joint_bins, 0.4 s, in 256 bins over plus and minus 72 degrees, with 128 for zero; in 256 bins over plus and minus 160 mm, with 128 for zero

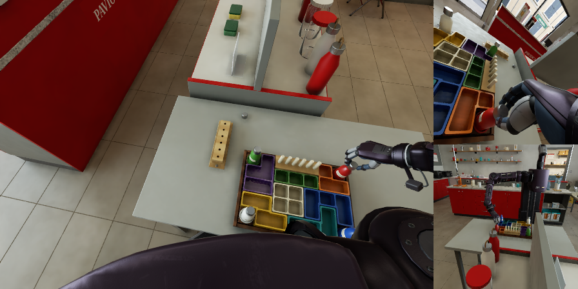R joints 64 94 -114 83 164 -35 -109, 294 -474 120, 1 1 -100, 76 65 1, 17, tips 11 23 104, 20 53 105, 5 52 105, -9 36 47, -18 35 43. Torso joints 847. Base. Camera 114 -14 700, 48 -7 -88, -15 -99 0

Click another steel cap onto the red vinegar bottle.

130 127 126 127 129 128 127 8 128 128 128 128 128 128 128 128 128 128 128 128 128 128 128 128 128 128 128
